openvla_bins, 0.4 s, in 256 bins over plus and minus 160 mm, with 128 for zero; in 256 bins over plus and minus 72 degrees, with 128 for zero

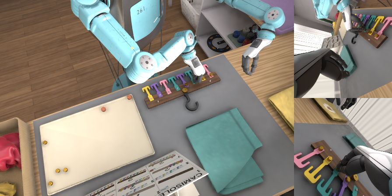R 241 -95 1010, 6 49 87, 54 72 -44, 0, tips 14 43 124, 24 49 125, 6 50 123. L 453 -119 886, 22 83 51, 86 -41 31, 10, tips 15 -34 124, 21 -59 125, 4 -59 125. Base. Camera 880, -5 -49 -87

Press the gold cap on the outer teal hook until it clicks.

128 123 119 128 128 128 0 128 128 128 128 128 128 128 128 128 128 128 128 128 128 128 28 128 128 128 128 128 128 128 128 128 128 128 128
